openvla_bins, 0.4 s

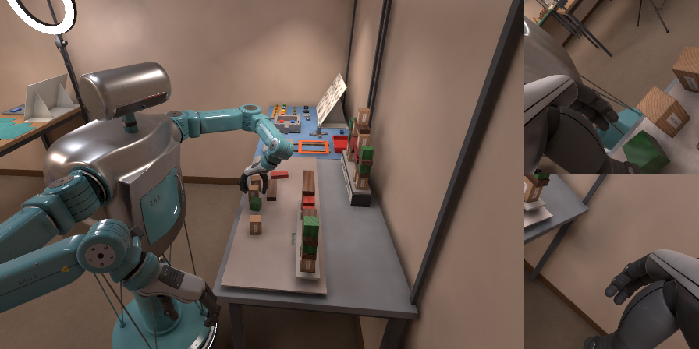R -138 274 579, 3 86 51, 100 1 -8, 53, tips 15 13 124, 21 81 125, 4 81 125. L -28 60 1159, 2 86 50, 96 12 -25, 54, tips 15 -12 125, 21 -81 125, 4 -81 125. Base. Camera 729, -3 -86 -51

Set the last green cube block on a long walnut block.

128 128 128 128 128 128 140 128 128 128 128 128 128 128 128 128 128 134 132 130 128 128 145 128 128 128 128 128 128 128 128 128 128 128 128
